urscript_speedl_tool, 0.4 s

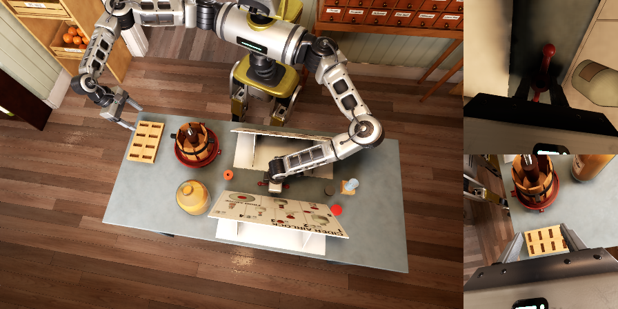R -416 839 504, 43 90 -7, -16 0 -99, 76. L 103 1063 296, 0 100 0, -13 0 -99, 34. Base. Camera 1922, -6 92 38, 100 7 0

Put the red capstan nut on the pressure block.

speedl(in_tool([0.000, 0.000, 0.000, 0.00, 0.00, 0.00]), a=5) # right
rq_move(79) # right
speedl(in_tool([0.000, 0.003, -0.099, 0.00, 0.00, 0.00]), a=5) # left
rq_move(200) # left
set_base([0.000, 0.000, 0.000])
